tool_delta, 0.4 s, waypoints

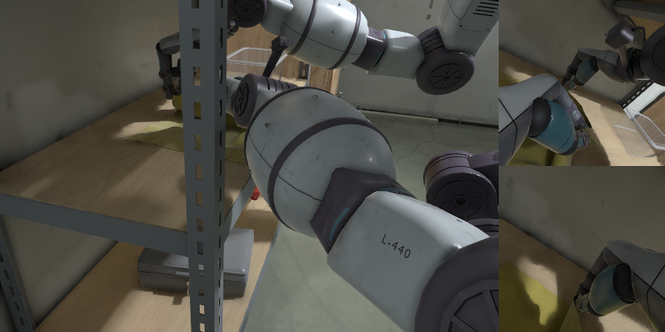R -159 246 836, -18 98 3, -95 -18 26, 0, tips 20 49 155, 25 67 156, 9 56 79. L -14 234 785, 28 35 89, 96 -1 -29, 0, tips 21 -48 153, 24 -68 156, 9 -55 81. Camera 757, 2 45 89, 100 -4 0

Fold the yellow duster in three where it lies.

R521499511507482498500t503515496i502488496m500499501 L492500495501500500500t501494498i501507498m500500501
